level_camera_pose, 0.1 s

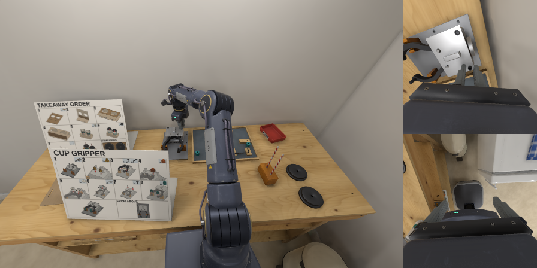R 406 431 -90, 0 100 0, 11 0 -99, 110. L -116 601 669, 0 100 1, 35 0 94, 17. Base. Head 84 45. Camera 685, 0 71 71, 100 0 0
R601608227500600500511500401110 L471650417500600501535500594017 B500500500 E500500

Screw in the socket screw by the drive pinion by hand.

L471650417500600500535500594014
